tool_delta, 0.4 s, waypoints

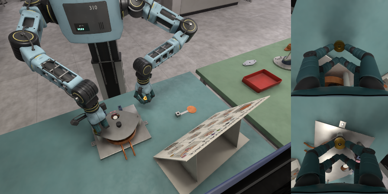R -220 606 400, 0 100 0, -65 0 76, 21, tips 18 -18 131, 19 20 131, -19 6 127, -19 -6 127. L -27 651 601, 0 100 0, 91 0 -42, 22, tips 18 18 130, 19 -20 130, -19 -7 126, -19 6 126. Base. Camera 1555, -2 72 69, 100 3 0

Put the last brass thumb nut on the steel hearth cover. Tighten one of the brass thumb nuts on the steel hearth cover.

R500500500500500500486t500514495i500479492m500493497r500507496 L408529438500500437486t500488496i500519493m500505498r500495497 B500500500
